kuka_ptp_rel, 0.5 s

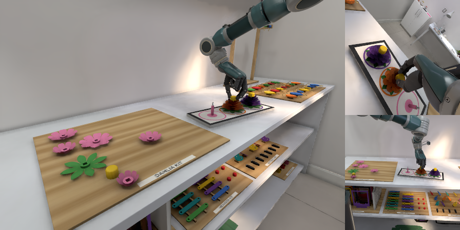R joints 24 69 -45 65 71 -101 167, 306 -575 77, 0 0 -100, -100 -6 0, 16, tips 17 30 124, 23 60 125, 7 63 125, -10 43 56, -22 42 51. Torso joints 811. Base. Camera 100 158 261, 54 -77 -35, -82 -57 -2

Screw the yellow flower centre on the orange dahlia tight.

PTP_REL {A1 -0.46, A2 0.80, A3 0.10, A4 1.49, A5 0.09, A6 0.21, A7 0.37}
GRIP(20.0)
SET_thumb({thumb_x -6.4, thumb_y -33.2, thumb_z 13.4})
SET_index({index_x 1.2, index_y 16.6, index_z 5.7})
SET_middle({middle_x 1.5, middle_y 18.0, middle_z 7.2})
